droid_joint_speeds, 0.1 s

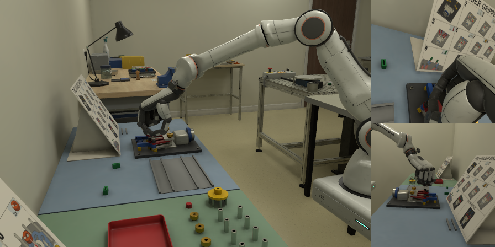R joints 41 27 86 1 35 -15, 641 -436 889, 6 7 -100, 77 -63 0, 0, tips 24 57 154, 27 73 156, 10 64 89, -15 61 79, -31 59 72. Torso joints 387. Base. Camera 853 691 1264, -28 -92 -28, -96 29 -2

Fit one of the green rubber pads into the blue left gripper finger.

[-0.09, -0.03, -0.14, -0.38, 0.16, 0.47, 1.00, 0.000, -0.041, 0.014, -0.006, 0.055, 0.013, 0.000, -0.020, 0.031, 0.004, -0.016, 0.026, 0.000, 0.000, 0.000, -0.001, 0.000, 0.000, 0.00]
